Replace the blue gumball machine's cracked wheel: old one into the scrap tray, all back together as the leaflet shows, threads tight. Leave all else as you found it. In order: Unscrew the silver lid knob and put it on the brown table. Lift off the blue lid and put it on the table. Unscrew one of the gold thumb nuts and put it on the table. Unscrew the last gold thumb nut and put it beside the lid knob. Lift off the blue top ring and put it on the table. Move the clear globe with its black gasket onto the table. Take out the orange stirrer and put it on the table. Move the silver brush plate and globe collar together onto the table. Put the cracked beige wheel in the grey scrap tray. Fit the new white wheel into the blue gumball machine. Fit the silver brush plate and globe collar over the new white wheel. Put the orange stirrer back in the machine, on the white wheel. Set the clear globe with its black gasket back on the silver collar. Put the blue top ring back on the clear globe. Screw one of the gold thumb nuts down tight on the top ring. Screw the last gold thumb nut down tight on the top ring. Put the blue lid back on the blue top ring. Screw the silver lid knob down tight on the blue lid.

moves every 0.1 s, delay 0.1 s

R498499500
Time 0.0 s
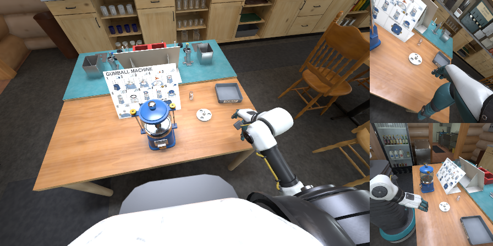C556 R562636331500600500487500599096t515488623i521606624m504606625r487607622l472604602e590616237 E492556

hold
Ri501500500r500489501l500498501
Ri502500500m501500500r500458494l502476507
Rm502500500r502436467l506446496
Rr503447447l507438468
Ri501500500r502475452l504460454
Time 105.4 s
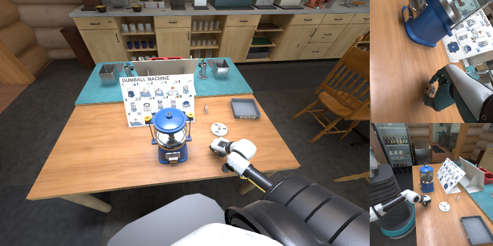C550 R547671338513598514425500566023t515521624i516573625m506544565r490542558l478541552e597610247 E475548

R504499505479500518500m500500506r500499504l500499503
R503498504479500518500m500500505r500500504
R502498504479500518500r500500502l500500502
R502499504479500518500m500500502r500500502
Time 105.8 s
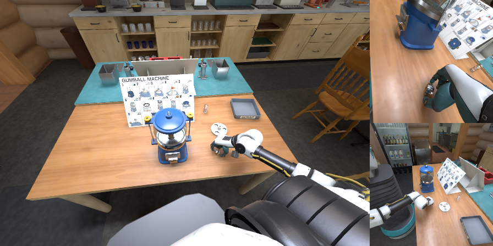C550 R548671339490599487425501566025t515519624i515575625m506543573r490541563l478540556e606597262 E475548

R502500504478501519500r500500502
R502501504477501521500r500500502l500500502
R501500503477500520500r500499501
R500500502480500518500r500499501
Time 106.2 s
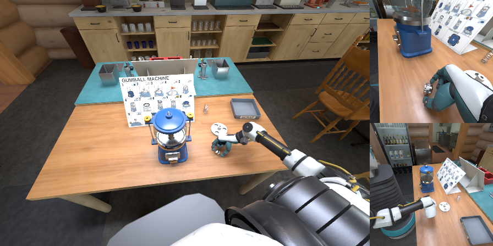C550 R549671340465585460425501566025t515519624i515575625m506543574r490541565l478540559e603598272 E475548

R500499501486500513500
R499499500492500507500
R499499499
hold
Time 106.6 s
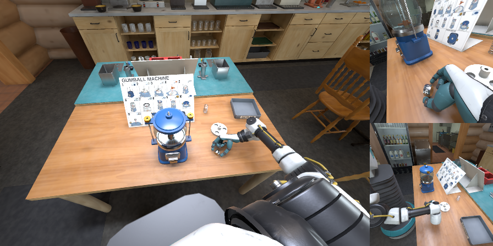C550 R548671339453570446425500566025t515519624i515575625m506543574r490540566l478540559e594604278 E475548

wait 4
R500498499
hold
hold
hold
Rt500509500i500491500
Rt500511500i500488500
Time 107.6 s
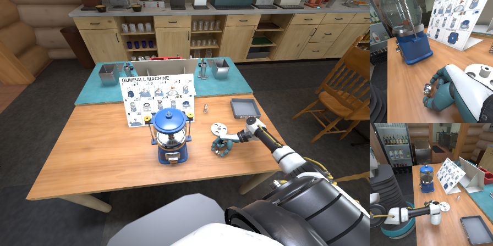C550 R548671339453570446425500566025t515519624i515575625m506543574r490540566l478540559e594605278 E475548

Rt500508500i500491500
Ri500497499l501500500
Rt501508498i502492497m500500497r500500497l501500498
Rt501514496i502487496
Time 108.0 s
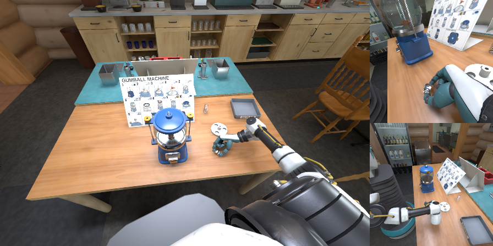C550 R548671339453570446425500566015t515526624i515567625m506543574r490540566l479540559e594605278 E475548

Rm500500497l501500497
Rt501515496i501485496m500500497r500500497
R499496499i502485496m500500497l500500498
R499490498m500500497r500500497l500500498
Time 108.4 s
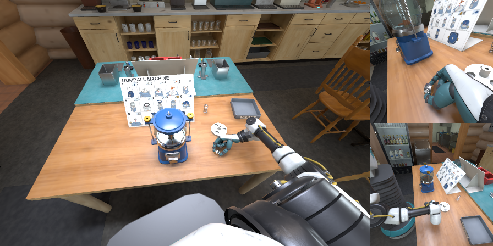C550 R548671339453570446425500566013t515527624i515567625m506543570r490540562l479540556e594605278 E475548

R500484499m500500497r500500497l500500498
R500479499
R500480499m500500497r500501497l500501498
hold
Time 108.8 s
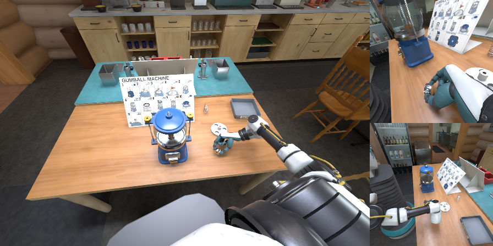C550 R548665339453570446425500566013t515527624i515566625m506543567r491540559l479540554e597601278 E475548

R499494499
R499498499t502514496m500501498r499501498l500501498
hold
hold
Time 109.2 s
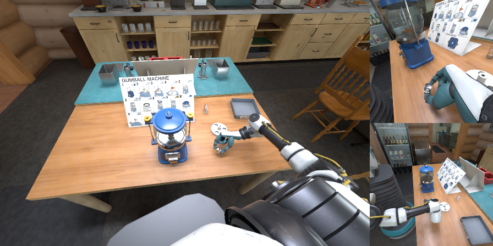C550 R548663339453570446425500566013t515527624i515566625m507544564r490541557l478541552e599599278 E475548

Rm500501499r500502499
R499497500
R498492501e498496501
R498485501501500500500e498490501
R499476500e498482500
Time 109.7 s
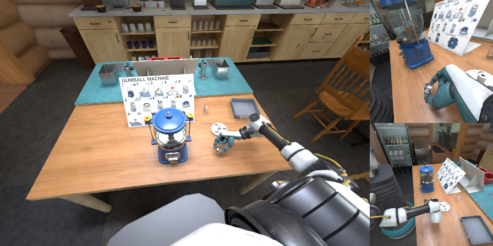C550 R548663339453570446425500566014t515527624i515566625m506545563r490543556l478542551e599599278 E475548

R500471499e499476500
R500468499e500474500
R500472499e498477500
R499474499e497478500
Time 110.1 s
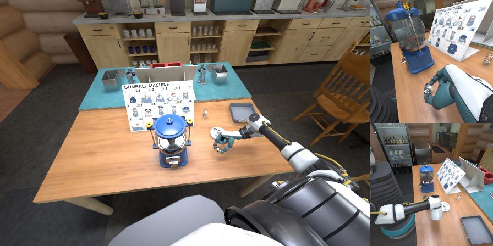C549 R547662342453571447425500566014t515527624i515566625m506545563r490543556l478542551e599599280 E475548

R499476499e496479500
R499476499e496480500
R499477499e496480501
R499476499e497479501
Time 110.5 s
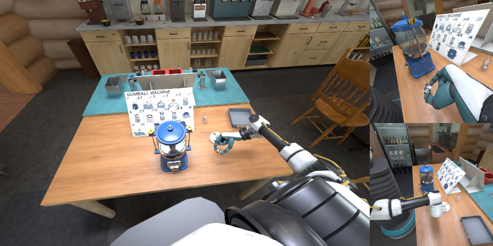C548 R547663343453571447425500566014t515527624i515566625m506545563r490543556l478542551e597600281 E475548

R499476499e497479501
R499478499e496480501
R500484499e494485501
hold
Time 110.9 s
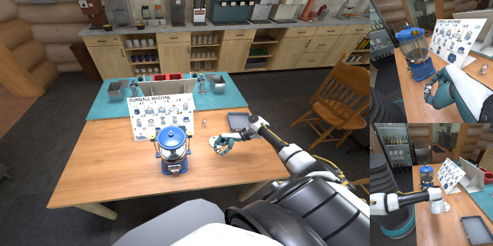C548 R546663344453571447425500566014t515527624i515566625m506545563r490543556l478542551e596601281 E475548

hold
hold
hold
hold
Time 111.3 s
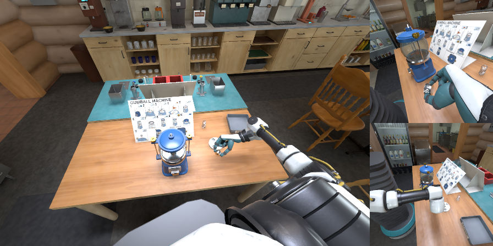C547 R546665344453571447425500566014t515527624i515566625m506545563r490543556l478542551e595602281 E475548

hold
B500502499
B499509496
R498497499 B498519491
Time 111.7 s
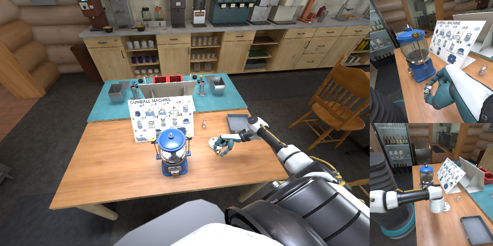C547 R546665344453571447425500566014t515527624i515566625m506545563r490543556l478542551e595602281 E475548

B496530486
B495539482
B495548479
B495555475
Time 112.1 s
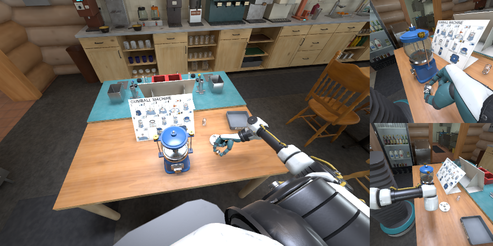C548 R545665343453571447425500566014t515527624i515566625m506545563r490543556l478542551e594602280 E475548

B494560472
B494563471
B494566470
B494565471
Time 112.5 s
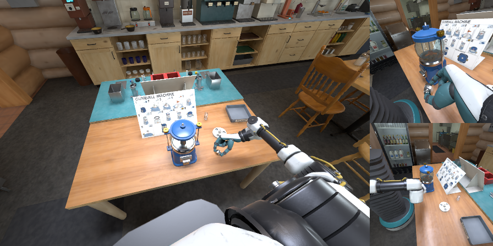C547 R546665344453571447425500566014t515527624i515566625m506545563r490543556l478542551e595602281 E475548

B493563471
B494559473
B495554475
B495547478
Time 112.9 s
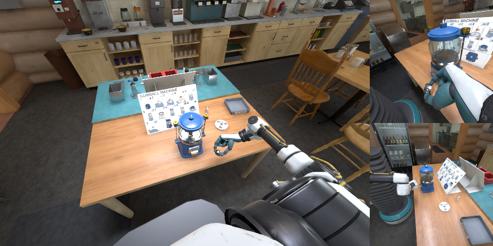C547 R547665344453571447425500566014t515527624i515566625m506545563r490543556l478542551e596602282 E475548

B495539482
B497529487
B498520491
hold
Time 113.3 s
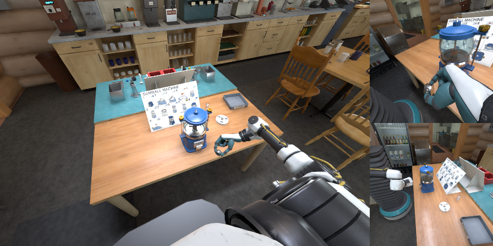C547 R547665345453571447425500566014t515527624i515566625m506545563r490543556l478542551e596602283 E475548

hold
hold
hold
hold
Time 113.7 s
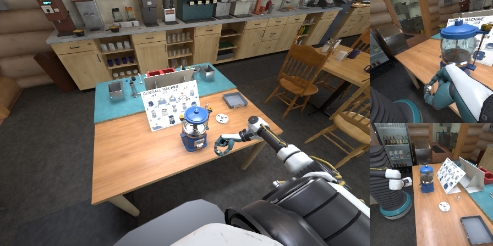C547 R547665344453571447425500566014t515527624i515566625m506545563r490543556l478542551e595602282 E475548

hold
hold
hold
hold
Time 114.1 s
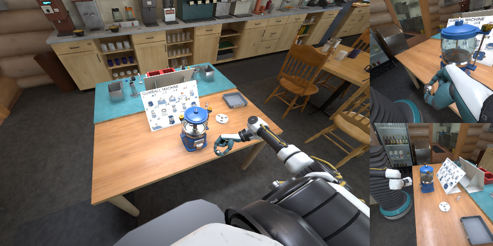C547 R546665344453571447425500566014t515527624i515566625m506545563r490543556l478542551e596602281 E475548

R493503500506496499500
R486508499513492498500
R480513499520488498500
R478515499523486497500
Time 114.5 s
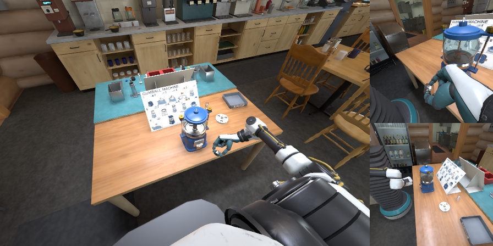C547 R544667344457575450422496562014t515527624i515566625m506545563r490543556l478542551e594604281 E475548

R476517500525485497500
R475517500526485497500
R475517500526485497500
R475517500525484497500
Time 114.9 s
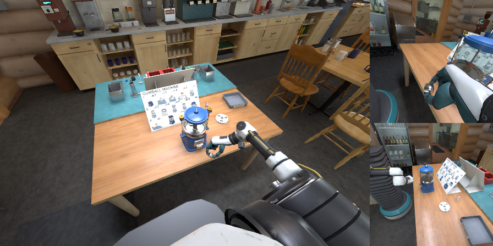C547 R536674345468590470411482542014t515527624i515566625m506545563r490543556l478542551e589610278 E475548

R475518500525484497500
R475519499526484497500
R476518498525485497500
R477517498525485497500
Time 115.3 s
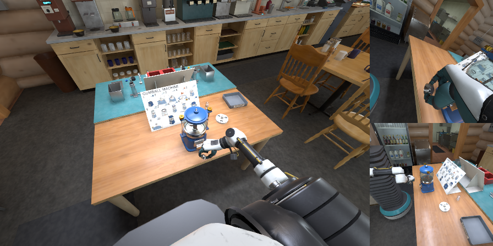C547 R527682346475597496404476514014t515527624i515566625m506545563r490543556l478542551e581618274 E475548

R477518498525485498500
R477519498525485498500
R478519498525485497500
R478518499526485497500
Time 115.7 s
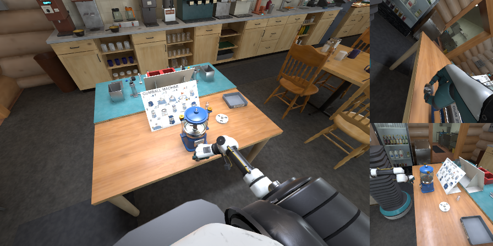C547 R518690347476594523403479487014t515527624i515566625m506545563r490543556l478542551e572624269 E475548

R478518499526485497500
R478518499525485497500
R481516500522487497500
R485513501517489498500
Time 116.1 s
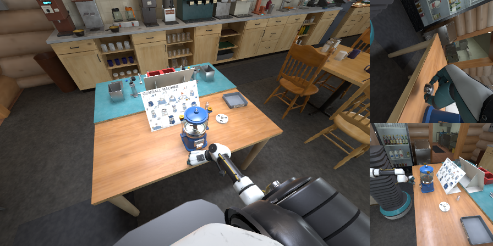C547 R510697347472583549408491462014t516527624i515566625m506545563r490543556l478542551e563629265 E475548

R492508501510493499500
hold
hold
hold
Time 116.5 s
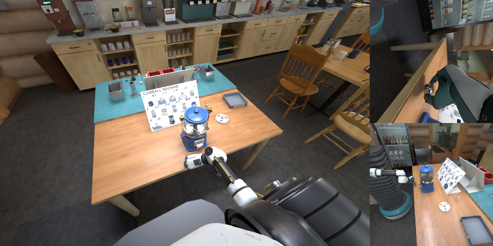C547 R506701348468575558412500452014t516527624i515566625m506545563r490543556l478542551e559630264 E475548

R499503499499500499500
R498508499
R498510500
R499507500
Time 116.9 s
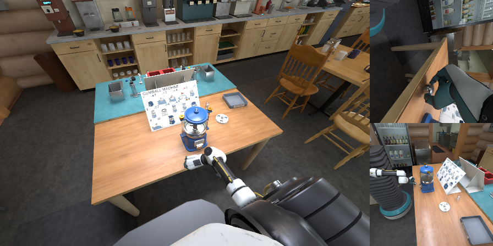C547 R506703348468575558412500452014t516527624i515566625m506545563r490543556l478542551e558630265 E475548

hold
R499500499
hold
hold
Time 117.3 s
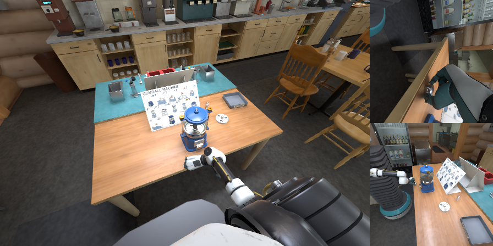C547 R506705348469575558412500452014t516527624i515566625m506545563r490543556l478542551e557630266 E475548

R499499500t501507498i501493498
R499497499499501500500t500501500i500501500
R501489497t500498500i500502500
R502479495t500496500i500504500
